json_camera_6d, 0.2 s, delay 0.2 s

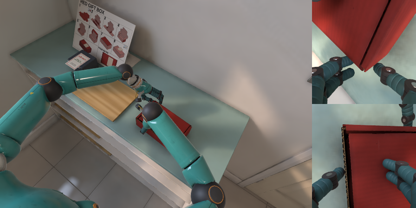R -22 86 849, -5 24 97, 62 -75 22, 64, tips 0 -40 146, 12 38 147, -12 44 147. L 3 -17 941, 59 52 63, -77 12 62, 30, tips 0 24 146, 12 -23 146, -12 -23 147. Base. Camera 1645, 7 -56 -82
{"right": {"position": [-0.022, 0.086, 0.849], "rotation": [-0.782, -0.612, 0.116, 0.621, -0.753, 0.219], "gripper": 0.064, "thumb": [0.000, -0.040, 0.146], "index": [0.012, 0.038, 0.147], "middle": [-0.012, 0.044, 0.147]}, "left": {"position": [0.003, -0.017, 0.941], "rotation": [-0.247, 0.848, -0.469, -0.772, 0.120, 0.624], "gripper": 0.030, "thumb": [0.000, 0.024, 0.146], "index": [0.012, -0.023, 0.146], "middle": [-0.012, -0.023, 0.147]}, "base": [0.000, 0.000, 0.000]}

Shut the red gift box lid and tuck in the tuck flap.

{"right": {"position": [-0.020, 0.084, 0.850], "rotation": [-0.779, -0.616, 0.117, 0.625, -0.747, 0.228], "gripper": 0.028, "thumb": [0.000, -0.015, 0.140], "index": [0.012, 0.019, 0.143], "middle": [-0.012, 0.024, 0.144]}, "left": {"position": [-0.002, -0.013, 0.938], "rotation": [-0.249, 0.848, -0.468, -0.772, 0.119, 0.625], "gripper": 0.030, "thumb": [0.000, 0.024, 0.146], "index": [0.012, -0.022, 0.146], "middle": [-0.012, -0.023, 0.146]}, "base": [0.000, 0.000, 0.000]}
